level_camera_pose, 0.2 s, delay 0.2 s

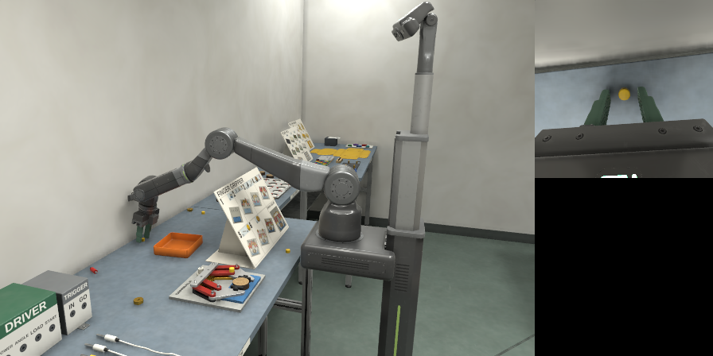R -500 627 1528, -22 97 8, 35 0 94, 39. Base. Camera 644, 0 24 97, 100 0 0
R375657632478597508535500594039 B500500500

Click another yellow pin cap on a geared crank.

R375657632478597508535500594000
